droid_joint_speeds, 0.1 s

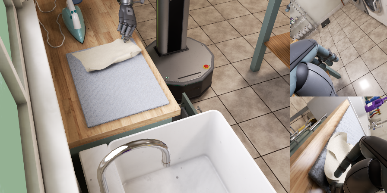R joints -16 35 124 4 -68 9, 430 -520 894, 5 -42 -91, 100 1 5, 2, tips 18 41 148, 19 71 149, 8 52 88, -11 48 78, -25 46 71. L joints 32 13 96 9 -91 10, 729 265 1006, 0 0 -100, -100 0 0, 114, tips 18 13 147, 25 -124 148, 5 -124 149, -15 -125 145, -33 -123 122. Torso joints 869. Camera 1721 -848 1879, -64 21 -73, 34 94 -3

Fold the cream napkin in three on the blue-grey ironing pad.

[-0.01, -0.01, 0.00, -0.01, 0.01, 0.00, 1.00, 0.000, 0.012, 0.000, -0.001, -0.013, 0.000, 0.000, 0.000, 0.000, 0.000, 0.000, 0.000, 0.000, 0.000, 0.000, 0.00, 0.00, 0.00, 0.00, 0.00, 0.00, 0.00, 0.000, 0.000, 0.000, 0.000, 0.000, 0.000, 0.000, 0.000, 0.000, 0.000, 0.000, 0.000, 0.000, 0.000, 0.000, 0.000]
